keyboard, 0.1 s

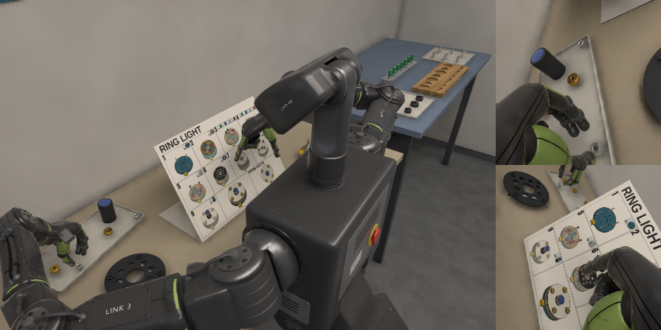R 13 574 912, -1 100 -1, -99 -1 -16, 72, tips 15 -12 123, 15 105 124, 7 44 75, -10 40 66, -21 39 60. L -460 726 684, 0 100 0, -21 0 -98, 23, tips 15 -28 125, 24 -65 125, 7 -66 125, -10 -40 66, -21 -39 59. Base. Camera 1614, -1 55 83, 100 2 0

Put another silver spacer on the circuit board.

L> f3 s1
